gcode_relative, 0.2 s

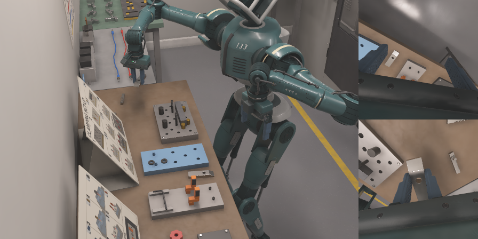R 431 -265 156, 0 0 -100, 70 -71 0, 25. L 269 351 226, 0 0 -100, 0 100 0, 110. Base. Camera 1046 1268 1108, -38 -72 -58, -87 49 -3

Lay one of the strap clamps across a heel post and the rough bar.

T1 G91 G1 X-16.5 Y23.2 Z-3.3 A0.1 B-0.1 C21.3 S13.8
